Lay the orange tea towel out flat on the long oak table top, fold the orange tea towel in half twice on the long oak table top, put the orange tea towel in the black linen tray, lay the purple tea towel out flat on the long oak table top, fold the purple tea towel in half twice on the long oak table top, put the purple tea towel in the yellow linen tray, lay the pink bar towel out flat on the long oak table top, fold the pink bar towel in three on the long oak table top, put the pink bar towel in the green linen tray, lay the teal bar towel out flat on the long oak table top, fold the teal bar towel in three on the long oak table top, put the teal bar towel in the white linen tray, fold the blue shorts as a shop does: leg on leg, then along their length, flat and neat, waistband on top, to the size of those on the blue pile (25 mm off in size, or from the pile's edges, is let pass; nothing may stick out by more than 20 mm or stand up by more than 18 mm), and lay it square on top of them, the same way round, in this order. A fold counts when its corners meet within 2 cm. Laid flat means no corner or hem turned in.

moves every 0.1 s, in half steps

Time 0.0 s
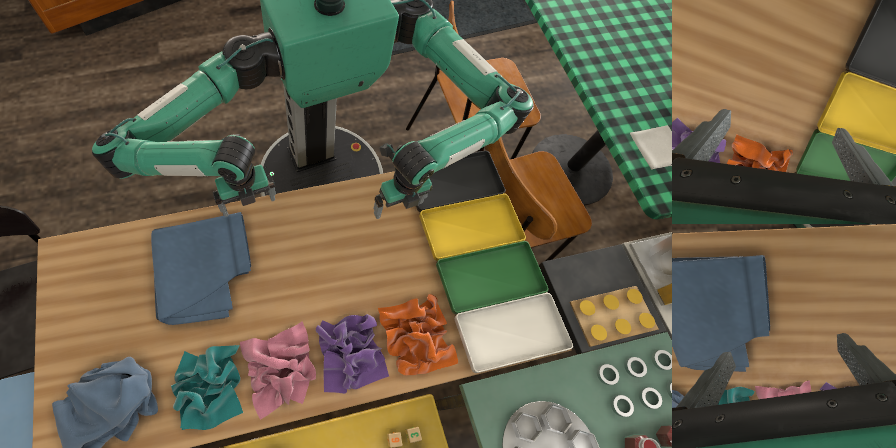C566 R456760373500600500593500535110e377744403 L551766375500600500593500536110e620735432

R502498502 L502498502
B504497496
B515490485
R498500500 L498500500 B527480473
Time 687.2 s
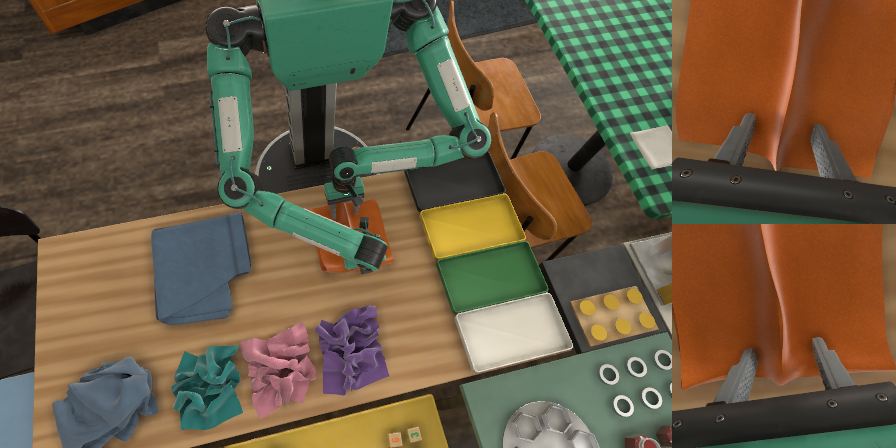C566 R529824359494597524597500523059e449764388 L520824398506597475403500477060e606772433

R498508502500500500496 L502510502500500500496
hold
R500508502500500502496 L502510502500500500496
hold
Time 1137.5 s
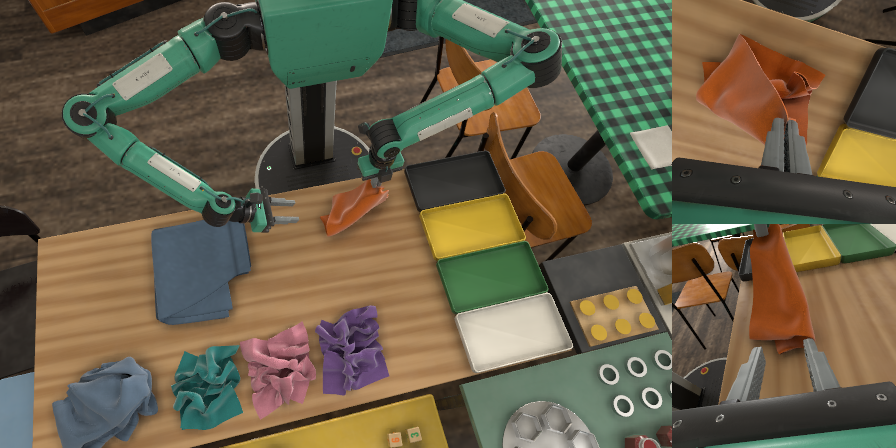C566 R483791384587545520523499403042e362731419 L539780401500600500595500531002e619691432

R499502494506500478500 L505432494e506470517
R499500492504500478500 L505432492e504470517
R499502494504500478500 L503434492e502474516
R496500496504500480500 L503438492e503478514
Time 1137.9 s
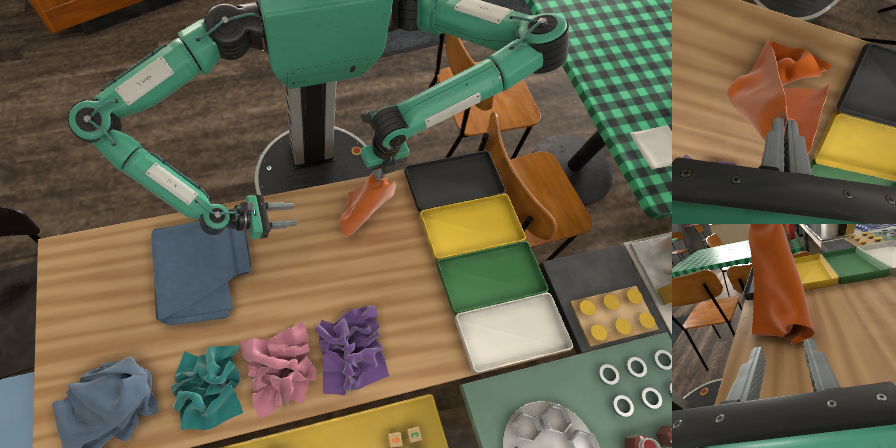C566 R482792382593530522523499403042e362738420 L540766399500600500595500531002e621684436

R496500498503500488500 L502460496e501486508
R500498500
hold
hold
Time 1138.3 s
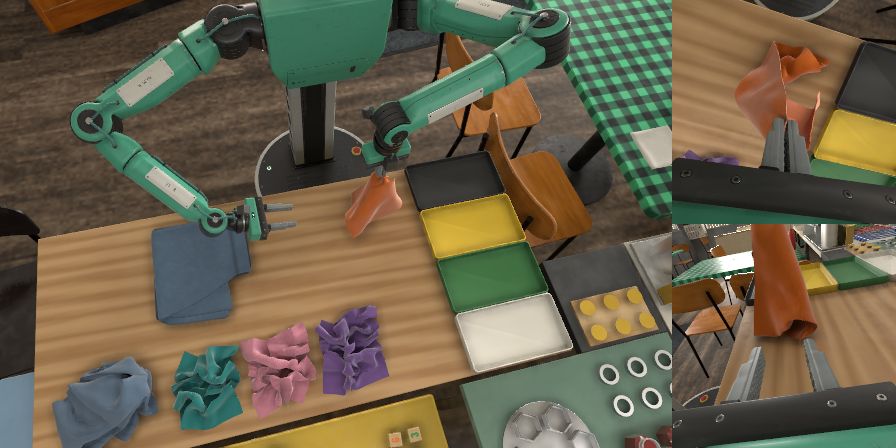C566 R482792382594526522523500403042e362740420 L540763399500600500595500531002e621682437

L502498502
hold
R502498504
L504498502
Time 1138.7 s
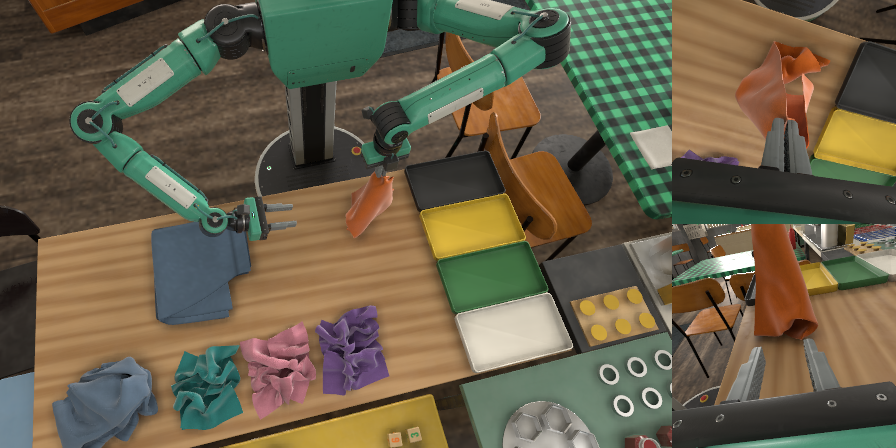C566 R482792382594526522523499403042e362740420 L540763399500600500595500531002e621682437

hold
hold
hold
hold
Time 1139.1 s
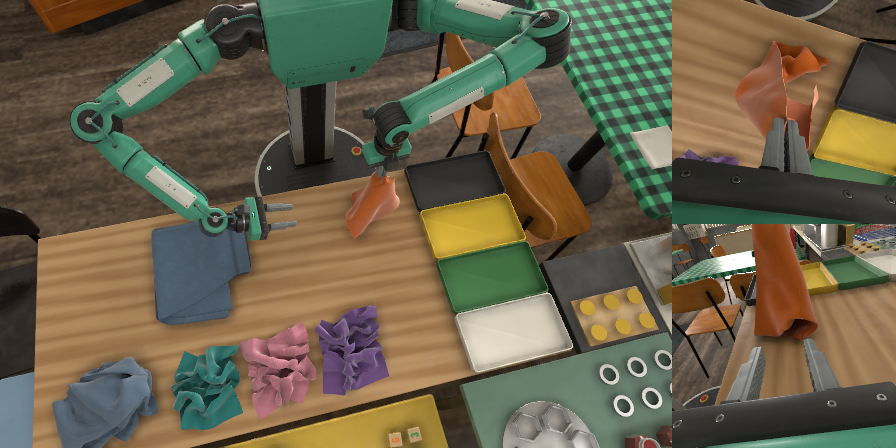C566 R482792382594526522523500403042e362740420 L540763399500600500595500531002e621682437

hold
hold
L502496502
R502490504e502490496 L502490502e500494498
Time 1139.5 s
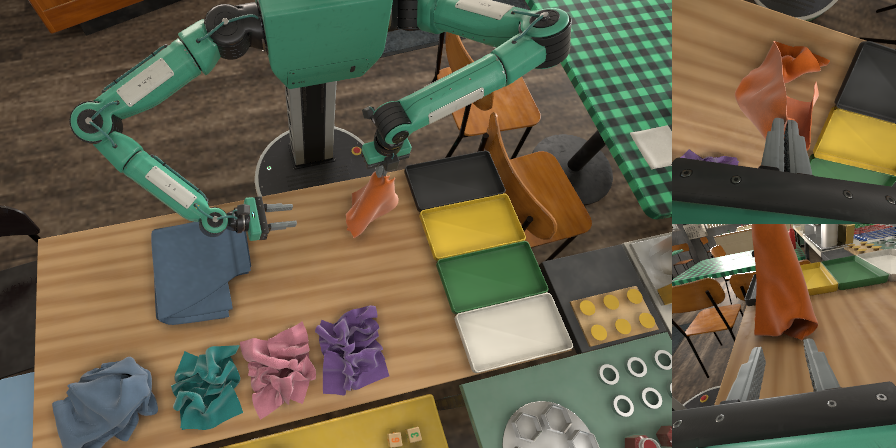C566 R482792382594526522523500403042e362740420 L540762398500600500595500531002e621682437

R502476504e502478496 L502476502e500480498
R502462502e502466496 L502462504e500468498
R502450502e502460498 L502452504e500460500
R502446502e500456498 L502448502e500458500
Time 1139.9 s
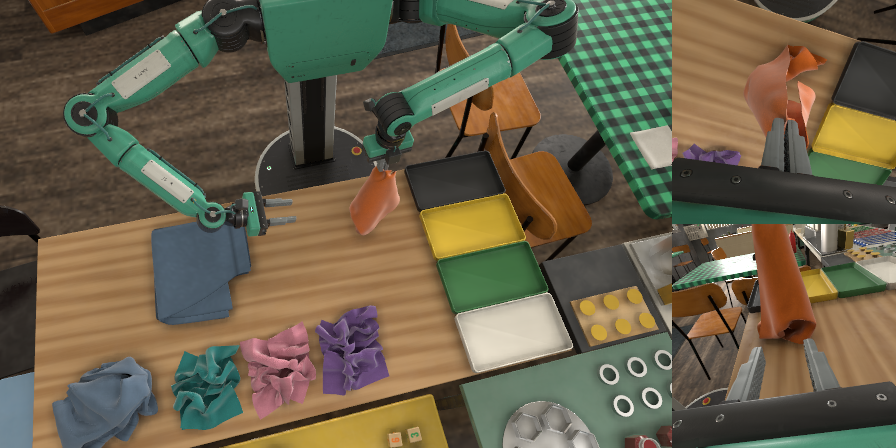C566 R482783382594526522523499403042e362733421 L540754399500600500595500531002e621675437

R502454502e502458496 L502452502e498460498
R502456502e502460496 L502454502e498460498
R502456502e502460496 L502458502e498460498
R502456504e502460498 L502460502e498462498
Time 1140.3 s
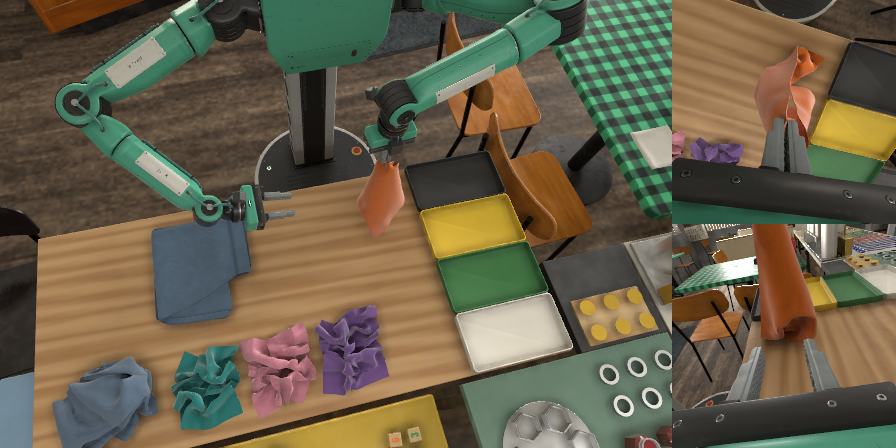C566 R482774382594526522523500403042e361723421 L540744398500600500595500531002e621666438

R502458504e502462496 L502460504e500462498
R502458502e502462496 L502458504e500464498
R502460502e504464496 L502460502e500464498
R502460502e504462496 L502460502e498464496
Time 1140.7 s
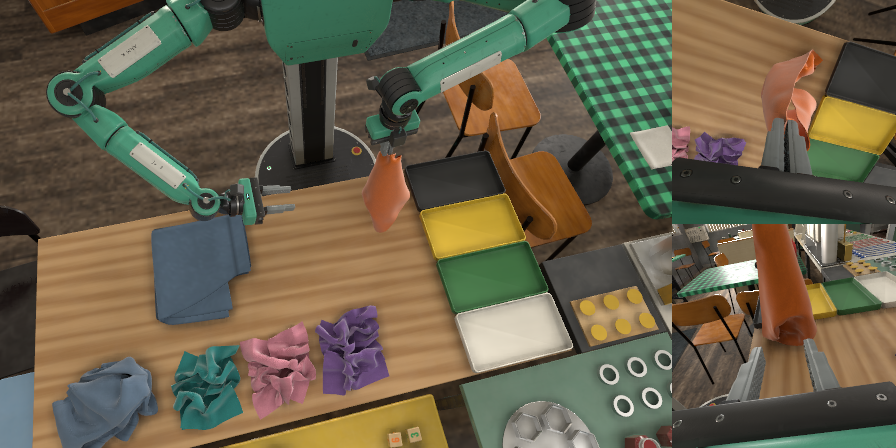C566 R482765382594526522523500403042e361715421 L540736398500600500595500531002e621657438

R502464502e504462496 L502464502e498462496
R502472502e507468495 L502472504e499468494
Re505484494 L502486504e498484496
hold
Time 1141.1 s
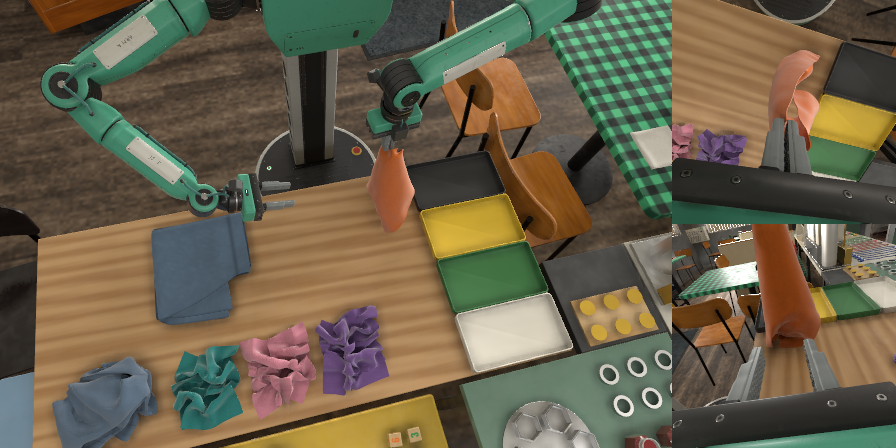C566 R482761382594526522523500403042e362708420 L540732399500600500595500531002e621650437

hold
hold
hold
R502496504
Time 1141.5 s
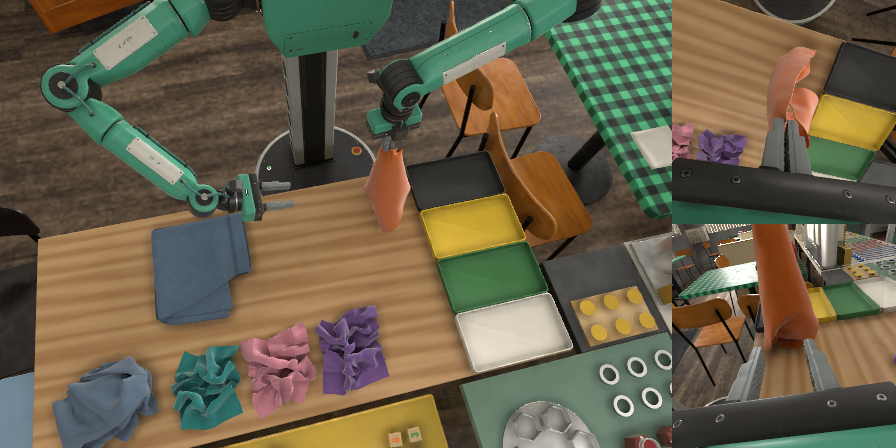C566 R482761382594526522523500403042e362708420 L540731399500600500595500531002e621651437

hold
hold
hold
hold
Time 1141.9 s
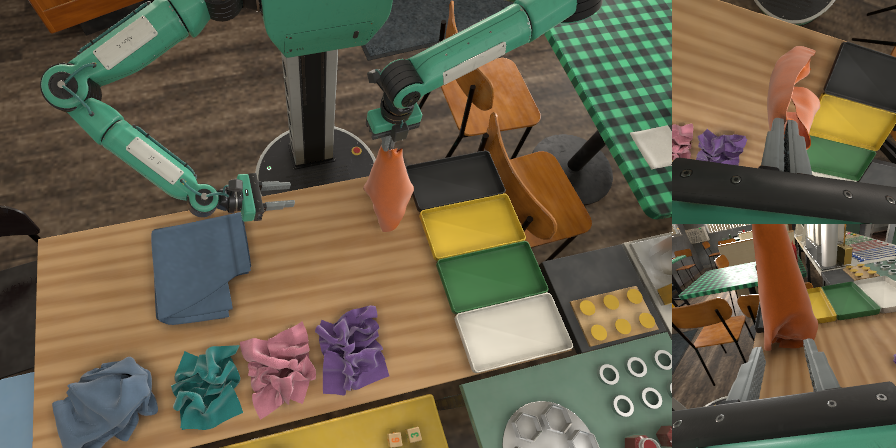C566 R482761382594526522523500403042e362708420 L540731399500600500595500531002e621651437

hold
hold
hold
hold
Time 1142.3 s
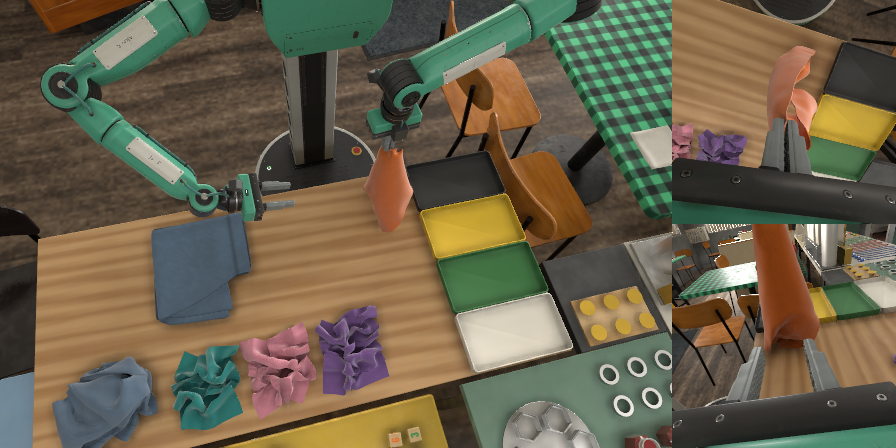C566 R482761382594526522523500403042e362708420 L540731399500600500595500531002e621651437

hold
hold
hold
hold
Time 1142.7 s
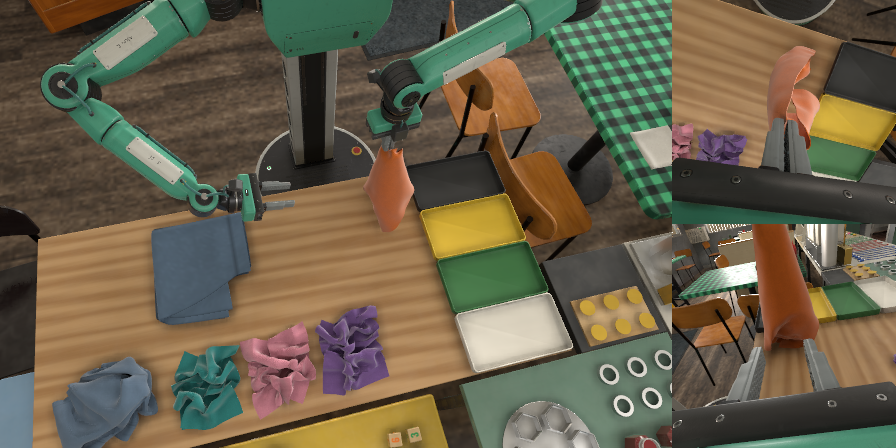C566 R482761382594526522523500403042e362708420 L540731399500600500595500531002e621651437

hold
hold
R504504502501500494500 L504470500
R508510503503500488500 L504440498
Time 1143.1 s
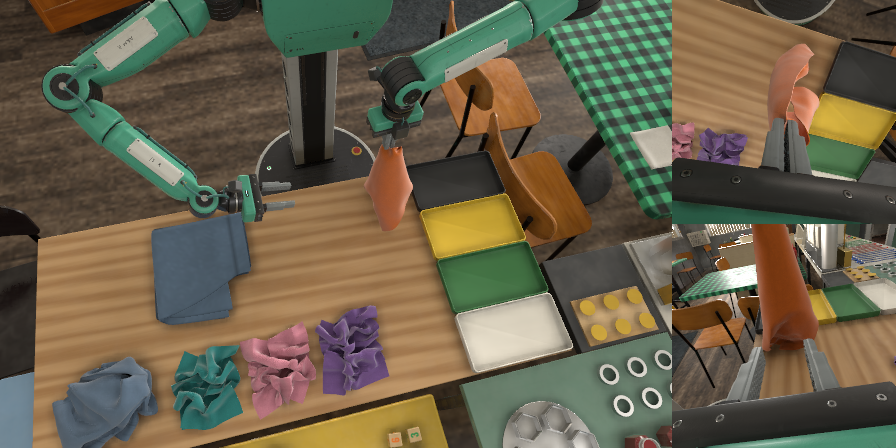C566 R483762382595523522523499403042e362709420 L540727398500600500595500531002e621650438

R510514501504500484500 L504426496
R510512501504500484500 L502428498e497472514
R510512501503500486500 L502430498e494470516
R510512501503500486500 L502428498e495474514
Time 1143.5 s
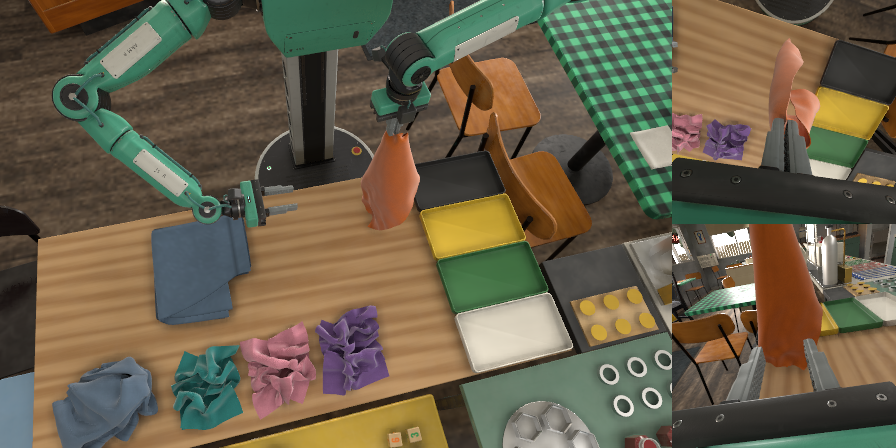C566 R484765381597512523523500403042e365715419 L541712397500600500595500531002e621643442

R512512503503500486500 L502428496e495478512
R510512501503502486500 L503428492500498500500e493478509
R510512501504500484500 L503432494e491478509
R508514503504500484500 L502432496e491478509
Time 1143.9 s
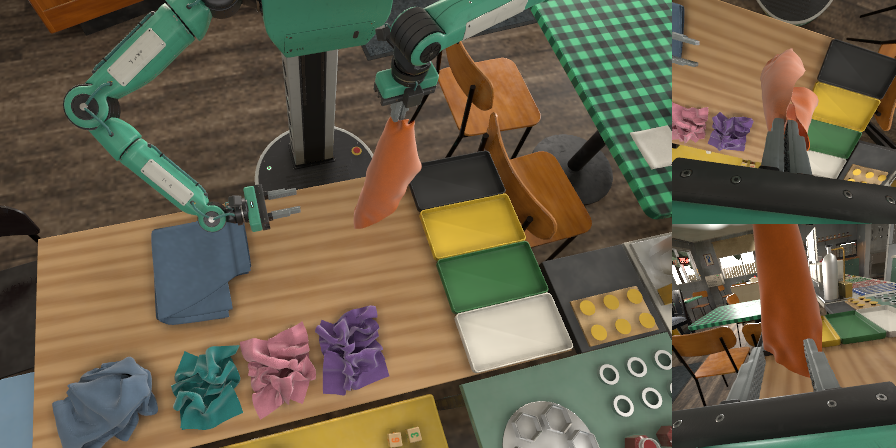C566 R486768381597501523523500403042e368721419 L541697395500600500595500532002e620638444

R508512503503500486500 L502432496e491480509
R508512503503500486500 L502430496e489478509
R508514501503500486500 L502428498e487478509
R508512501503500486500 L502432500e487480507
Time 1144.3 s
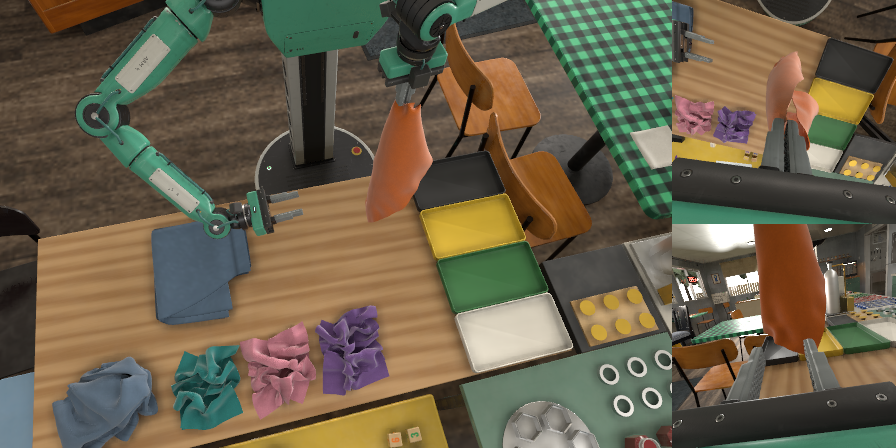C566 R487771381597490523523500403042e371728418 L541682394500600500595500532002e618633447

L502458502e492488503
R504502502
L502498504
hold
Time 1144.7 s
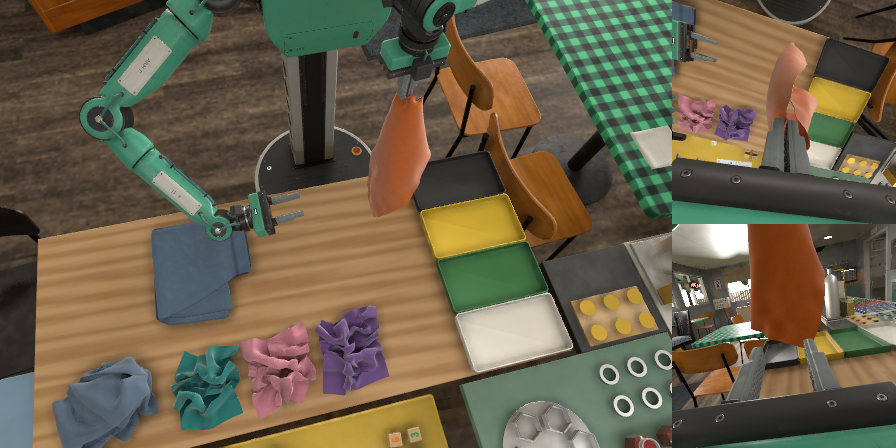C566 R488772381597488523523500403042e372730418 L541679394500600500595500532002e617631448

hold
hold
hold
L504500504
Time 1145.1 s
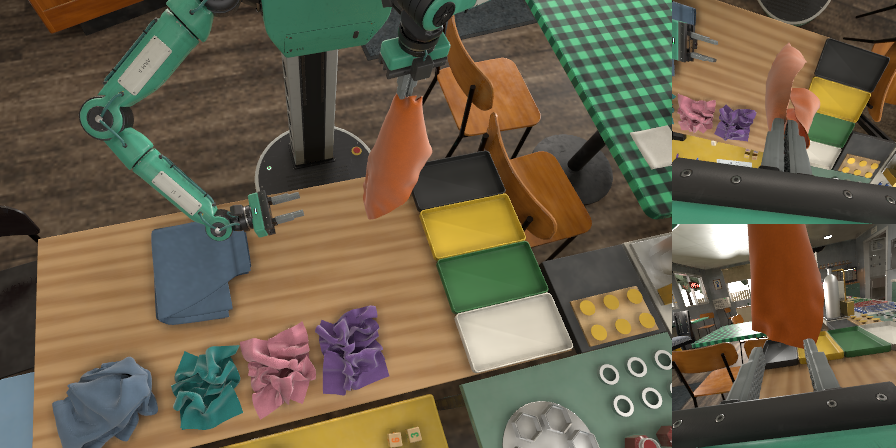C566 R488772381597488523523500403042e372730418 L541679394500600500595500532002e617631448

hold
hold
hold
hold
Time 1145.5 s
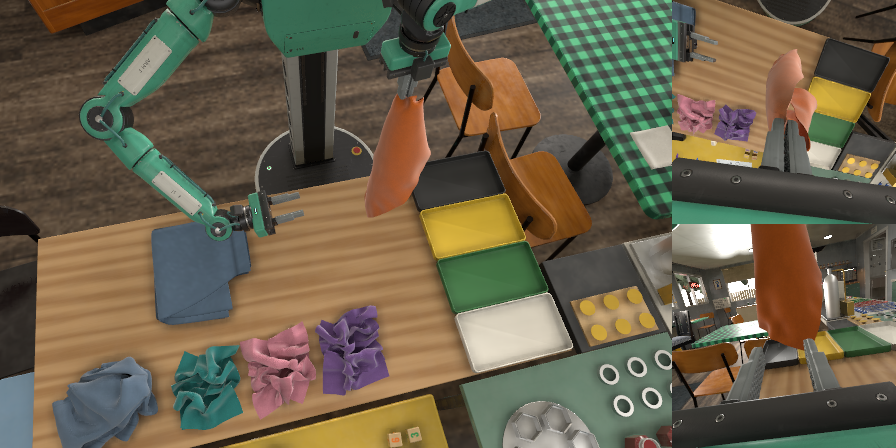C566 R488772381597488523523500403042e372730418 L541679394500600500595500532002e617631448

hold
hold
hold
hold
